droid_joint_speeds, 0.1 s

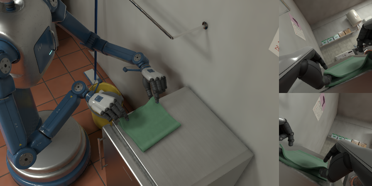R joints 11 24 -56 128 -61 -91 81, 616 -124 898, 74 -17 -65, 55 -42 73, 14, tips 21 42 177, 22 91 178, 9 62 105, -14 58 92, -31 56 83. L joints 18 28 -25 102 91 -31 -45, 750 36 897, 36 -69 -62, -49 43 -76, 13, tips 21 -42 176, 21 -91 178, 9 -62 105, -14 -57 94, -31 -56 85. Torso joints 364. Camera 846 -1044 2176, -11 65 -75, 98 22 4

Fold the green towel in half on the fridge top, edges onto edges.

[-0.05, -0.05, -0.10, 0.06, -0.12, -0.08, -0.04, 0.90, 0.000, 0.000, 0.000, 0.000, 0.000, 0.000, 0.000, 0.000, 0.000, 0.000, 0.000, 0.000, 0.000, 0.000, 0.000, -0.10, 0.10, 0.08, 0.12, 0.06, -0.01, 0.00, 0.90, 0.000, 0.000, 0.000, 0.000, 0.000, 0.000, 0.000, 0.000, 0.000, 0.000, 0.000, 0.000, 0.000, 0.000, 0.000, -0.002]
